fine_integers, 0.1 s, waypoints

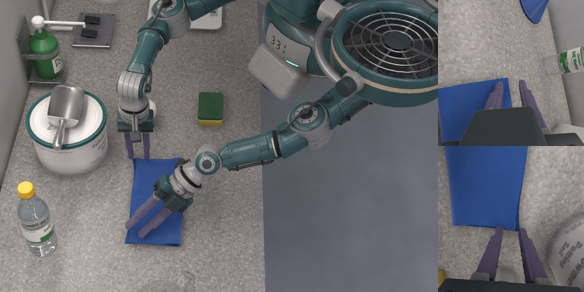R 446 -163 29, 0 1 -100, 73 -68 0, 27. L 589 7 41, 72 -24 -66, 44 -58 69, 27. Camera 1048 695 1278, -46 -45 -76, -72 69 3
44561,-16268,2940,-28762,-12533,-77,2691,58887,676,4075,22386,9802,8297,2740

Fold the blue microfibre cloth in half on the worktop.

43956,-16351,5740,-28818,-12579,-38,3291,58297,875,6793,22371,9802,8309,2740
